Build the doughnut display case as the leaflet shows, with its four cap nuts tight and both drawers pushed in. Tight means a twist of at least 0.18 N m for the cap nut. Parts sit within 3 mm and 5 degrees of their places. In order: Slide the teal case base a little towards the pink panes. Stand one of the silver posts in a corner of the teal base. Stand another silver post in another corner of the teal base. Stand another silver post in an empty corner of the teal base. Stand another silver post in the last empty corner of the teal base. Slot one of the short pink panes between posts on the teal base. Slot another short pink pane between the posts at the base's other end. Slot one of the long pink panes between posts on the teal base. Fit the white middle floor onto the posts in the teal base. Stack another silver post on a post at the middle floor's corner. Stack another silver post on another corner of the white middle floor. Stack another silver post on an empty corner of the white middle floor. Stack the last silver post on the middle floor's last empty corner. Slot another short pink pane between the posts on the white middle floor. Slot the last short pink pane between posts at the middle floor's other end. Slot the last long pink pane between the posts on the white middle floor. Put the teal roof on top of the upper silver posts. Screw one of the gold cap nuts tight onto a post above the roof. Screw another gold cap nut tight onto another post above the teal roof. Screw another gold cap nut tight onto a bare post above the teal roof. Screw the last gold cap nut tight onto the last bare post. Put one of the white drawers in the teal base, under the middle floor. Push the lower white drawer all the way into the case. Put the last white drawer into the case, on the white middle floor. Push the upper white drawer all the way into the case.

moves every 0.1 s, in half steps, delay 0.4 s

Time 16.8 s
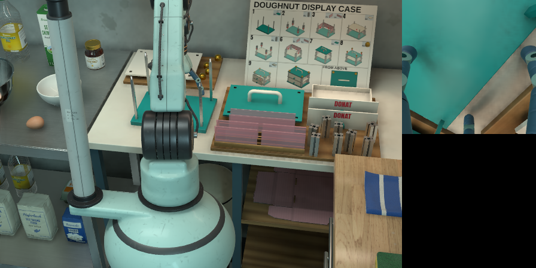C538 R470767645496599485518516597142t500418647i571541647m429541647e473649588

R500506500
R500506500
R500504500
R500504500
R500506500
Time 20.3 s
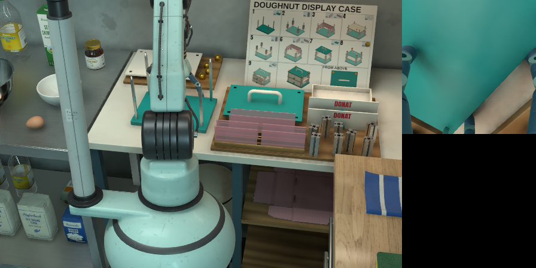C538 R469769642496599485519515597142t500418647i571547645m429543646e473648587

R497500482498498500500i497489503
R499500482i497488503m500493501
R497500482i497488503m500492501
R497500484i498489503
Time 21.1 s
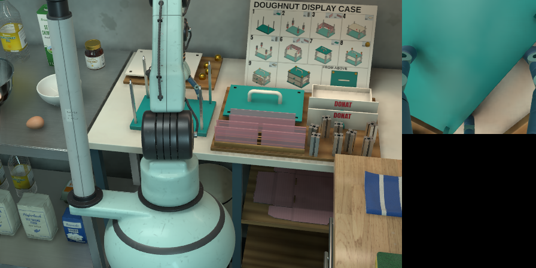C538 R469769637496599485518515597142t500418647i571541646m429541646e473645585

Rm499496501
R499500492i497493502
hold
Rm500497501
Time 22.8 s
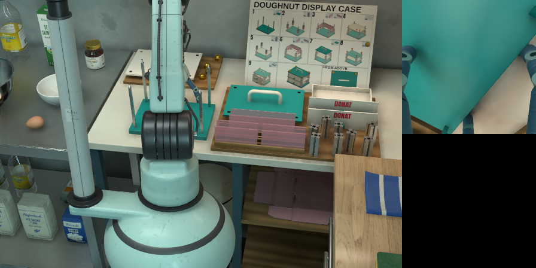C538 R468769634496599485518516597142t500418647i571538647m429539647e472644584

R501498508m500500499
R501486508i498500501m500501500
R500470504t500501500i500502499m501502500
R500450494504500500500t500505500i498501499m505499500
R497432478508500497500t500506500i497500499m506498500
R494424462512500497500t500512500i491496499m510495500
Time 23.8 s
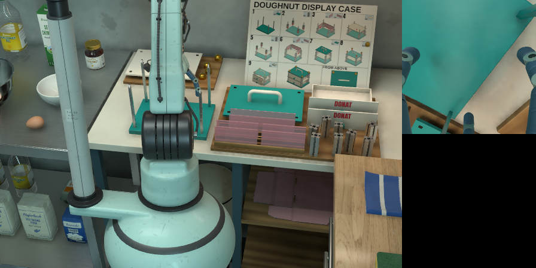C538 R468757632498599489518511598135t500424647i566538647m435537647e472634572

R512422473t500506500i490494500m505497500
R521422479t500507500i491495500m509495500
R529426482t500508500i496498500m504498500
R539436483t500508500i496498500m504498500
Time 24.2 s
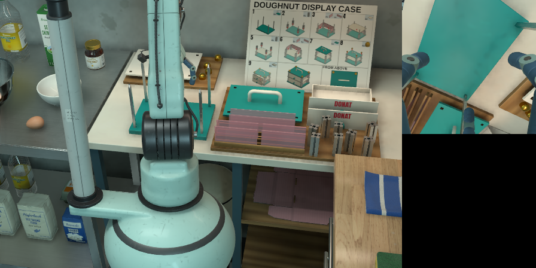C538 R467740623500600499518501598109t500435647i554531647m447531647e472623553

R549452483t500508500i497498500m504498500
R561470480t500501500i493496499m506496499
R573484477t500513498i478487495m522487495
R580494473500500498500t500507499i492496499m507496499
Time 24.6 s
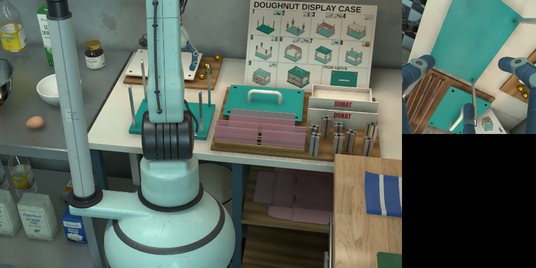C538 R473723619500600500518500598090t500444647i545526647m455526647e474618541

R584498472t500501500i506504501m495503501
R582500473
R582500473
R585502474
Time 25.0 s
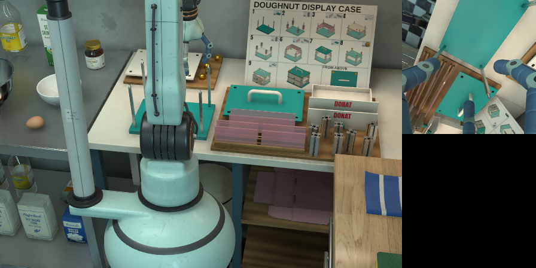C538 R487718614499600500518500598062t500455646i531518645m468518645e475617536

R585502474t500501500i501500500m499500500
R585504474
R585506476500496498500i499499500m501499500
R585508478500492498500t500503500i495497500m505497500
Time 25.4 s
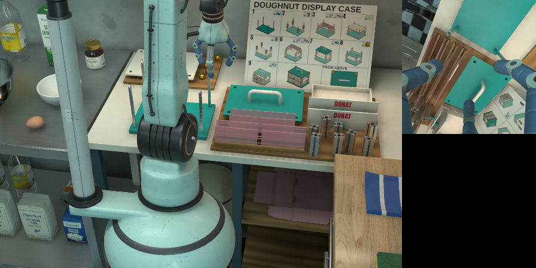C538 R505717608499600500518500598078t500452646i541524646m459524647e477617535

R587512480500490498500t500511499i486492498m514492498
R585514482500488498500t500506499i493496499m507496499
R585514482498488498500t500516497i482490495m518490495
R585516482498488498500t500498501i504502501m496503501
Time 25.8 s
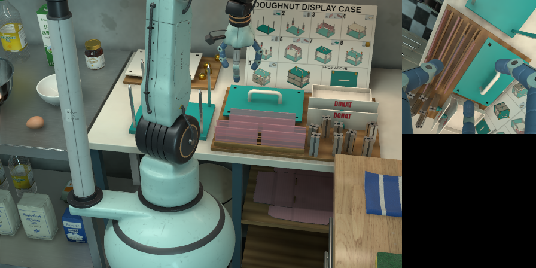C538 R523718602499600501516499599077t500453646i541523646m459523647e481618538

R585516480500488498500t500497502i505503502m495503502
R587516480500488498500t500494502
R587514480500488498500t500500501i502501501m498501501
R587514482500488498500t500501500
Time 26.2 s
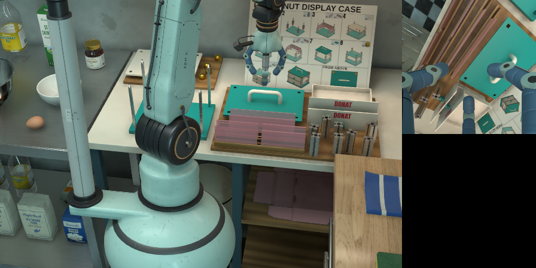C538 R541721598499600500508500600046t500467645i526515644m474515644e489620543

R585514482500488498500t500502500i499499500m501499500
R585516480500488498500t500504499i496498499m504498499
R585516480500488498500t500510498i489494497m511493497
R583516481500488498500t500505499i494497499m506497499
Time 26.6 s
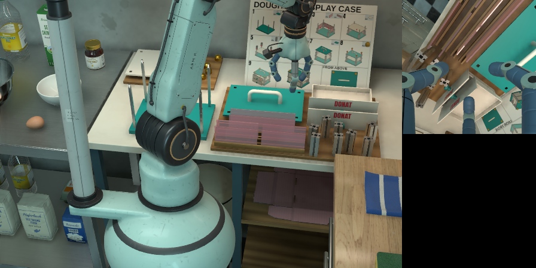C538 R560724594499600500498500600061t500461647i533519647m467519647e500625547

R583516483500488498500t500513496i485491495m515491495
R585516482500488498500t500501500i499499500m501500500
R585514482500490498500t500497502i503502502m497502502
R587514480500490500500t500495502
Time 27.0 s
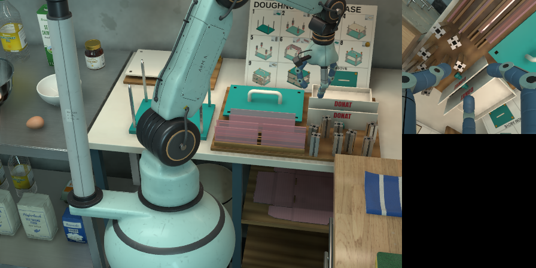C538 R579728590500600500489500599046t500468646i527516645m473515645e512631550

R587516480500488500500t500498501i503502502m498501502
R581522481502488498500t500502500i497498500m503498500
R567530486502490498500t500509497i489493496m511494496
R546540491500494498500t500504499i495497498m505497498
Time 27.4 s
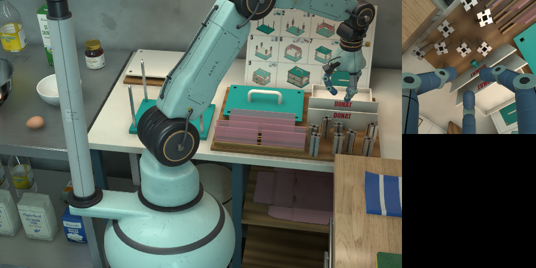C538 R597731586500600500481500598041t500470646i524514645m476514645e525640551

R524552496t500498501i503502501m497502501
R508550499
R502540500t500497501m495503502
R500524500
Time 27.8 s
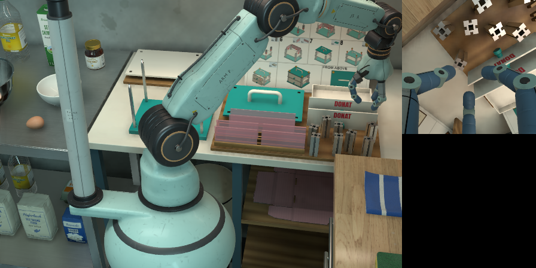C538 R613736582499600500473500596031t500475645i520511644m481511644e537651551

R500510500
hold
hold
R500506500500498500500
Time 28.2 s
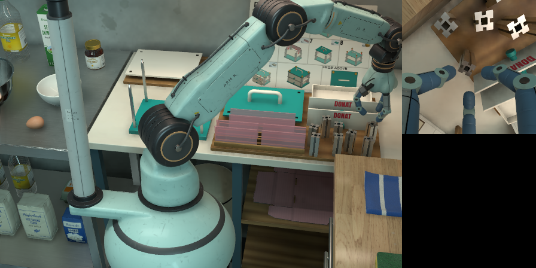C538 R615746582500600500472500596041t500471646i524514646m476514646e539654552

R500514500
R500522500
R500526500
R500526500
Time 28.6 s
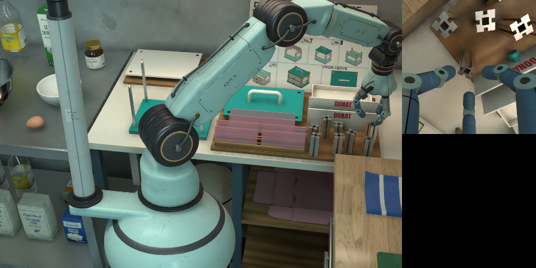C538 R615747582500600500472500596041t500471646i525514646m475514647e539655552

R500522500
R500518498
R500512498500498500500
hold
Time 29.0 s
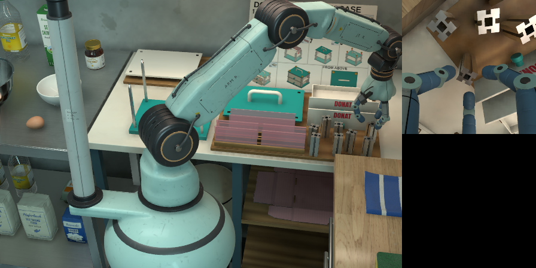C538 R615752582500600500472500596041t500471646i525514646m475514647e540656552

hold
Rt500505500i496497500m505497500
Rt500511500i490494500m510494500
Rt500511500i490494500m510494500
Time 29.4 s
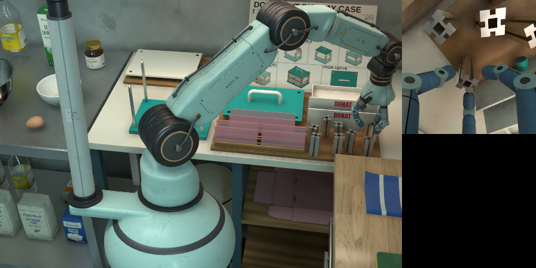C538 R615755582500600500471500596041t500471646i525514646m475514647e541657553

Rt500506500i495497500m504497500
Rt500504497i493496496m508496495
Rt500511494i484491491m517491490
Rt500518490i477487485m524486484
Rm523487486
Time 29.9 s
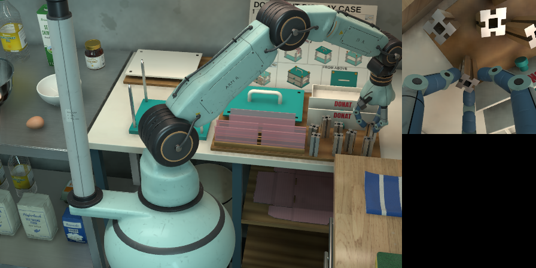C538 R615755582500600500471500596026t500480647i518510647m482510648e541657553

R500500500t500513493
Ri478490487
Rt500512494
hold
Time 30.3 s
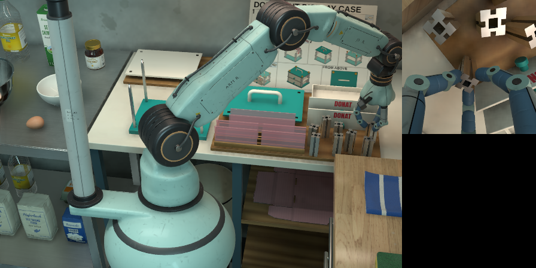C538 R615755582500600500471500596020t500484644i517507645m483508645e541657553

hold
R500484500
R500464500
R500444500
R500432502
R500422502
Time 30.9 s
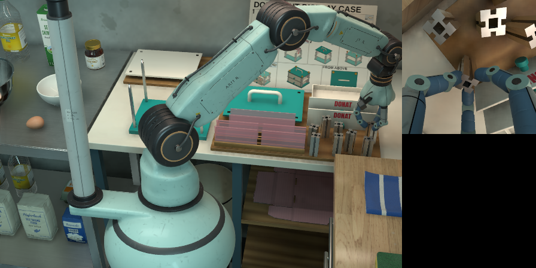C538 R615755582500600500471500596019t500484644i517507645m483508645e541657553

R496426498i478491487m523490486
R488432501500502500500
R474444504
R456458507500504500500
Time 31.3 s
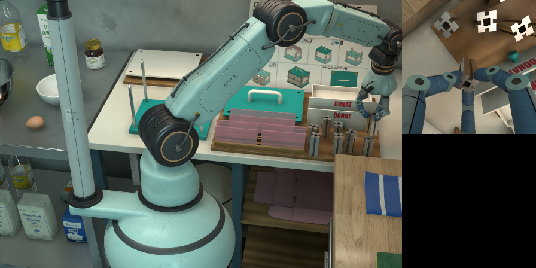C538 R615742582500600500471500596019t500484644i517507645m483508645e538652551

R441472510500508500500
R431482511500510502500
R427486513500508502500
R425488513500508502500
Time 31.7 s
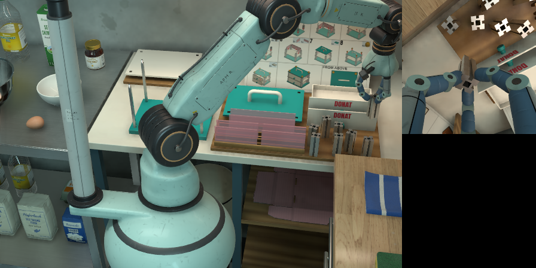C538 R611728582500600500472500596019t500484644i517507645m483508645e531645550

R423490513500510500500
R425490511500510500500
R425488511500508502500i477492487m524491486
R425488511500508502500
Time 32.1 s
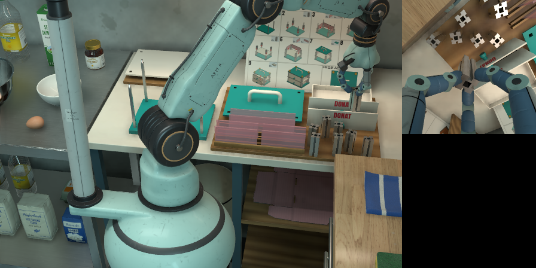C538 R596725585500600501478500598019t500484644i517507645m483508645e519635549

R425490511500508502500
R423488511500508502500
R425488511500510502500
R427488511500510502500
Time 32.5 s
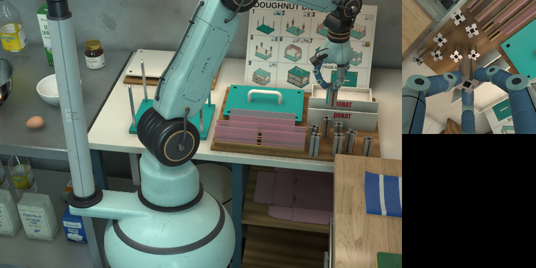C538 R580722587501600501485499599019t500484644i517507645m483508645e507627547

R427490513500508502500
R425490513500508502500
R423490511500510502500
R425490511500510502500
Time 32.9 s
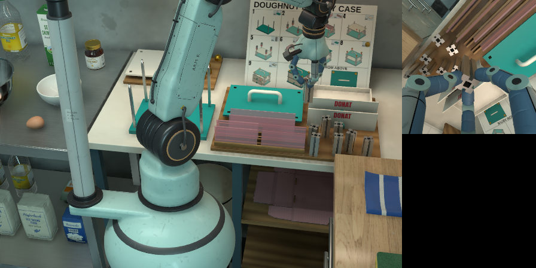C538 R563720590500600501492499600019t500484644i517507645m483508645e496622544

R427490511500508502500
R425488511502508502500
R425488513502508500500
R427488513500510500500i476493487m524491486
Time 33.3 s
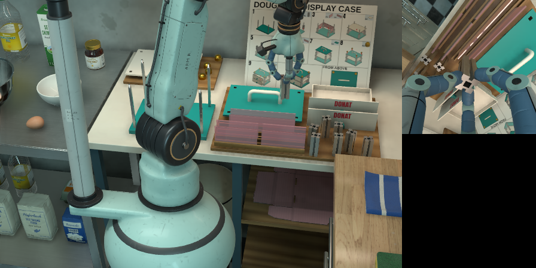C538 R547718592500600501499499600019t500484644i517507645m483508645e486619539

R425488513500510502500
R425488511500508502500
R427488511500508502500
R425490513500508502500
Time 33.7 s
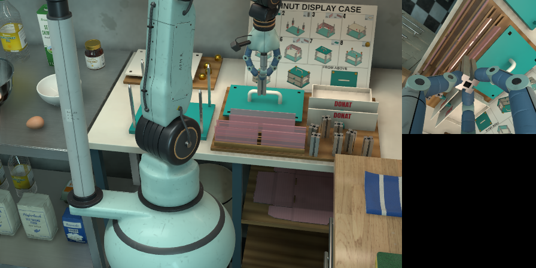C538 R530716595501600502506498600019t500484644i517507645m483508645e478616533

R425490513500508502500
R433490510500508502500
R443492510502508502500t500510495m525492486
R456494509502506502500
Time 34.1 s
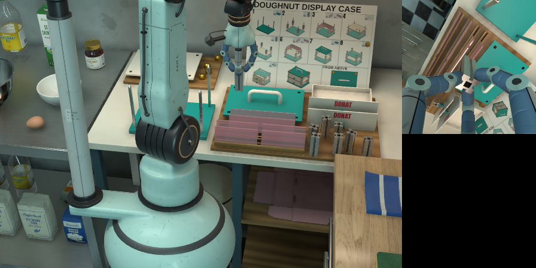C538 R514713598501600502512498599019t500485644i517508645m483508645e473615527

R470496504
R484498501500502502500
hold
R500498500500500502500
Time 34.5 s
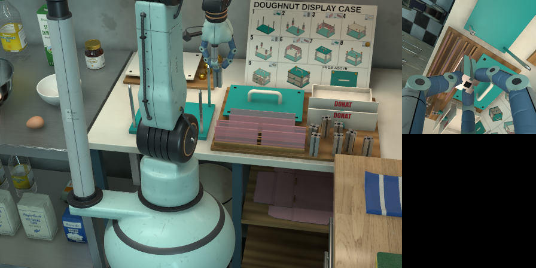C538 R500712600501600502518497598019t500485644i517508645m483508645e472615523

hold
hold
R492500499
R482502493i475493486m526492485
